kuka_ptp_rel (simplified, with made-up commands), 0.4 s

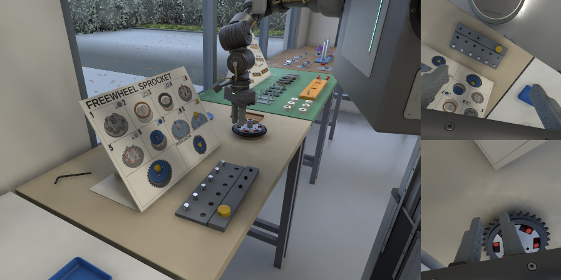R joints 91 51 -120 127 -65 -17 116, 378 -329 965, 0 0 -100, 72 -69 0, 23. L joints 138 6 -87 119 -69 45 -147, 317 16 1345, 0 0 -100, 0 100 0, 110. Torso joints 877. Base. Camera 296 588 1358, 17 -87 -45, -98 -19 0

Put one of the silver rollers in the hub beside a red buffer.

R: PTP_REL {A1 -2.05, A2 -16.93, A3 2.86, A4 -3.29, A5 -1.60, A6 0.83, A7 14.46}
L: PTP_REL {A1 -0.15, A2 -0.02, A3 -0.19, A4 -0.11, A5 -0.02, A6 -0.13, A7 -0.22}
